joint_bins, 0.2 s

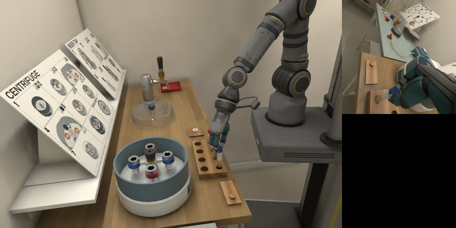R joints -28 -1 12 133 40 17 -53, 323 280 104, 0 0 -100, 54 84 0, 7, tips 13 25 104, 13 52 105, 5 38 53. Torso joints 529. Base. Camera 339 905 563, 17 -87 -47, -99 -15 -9

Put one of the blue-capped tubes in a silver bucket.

130 120 129 123 111 140 147 0 128 128 128 128 128 128 128 128 128 128 128 128 128
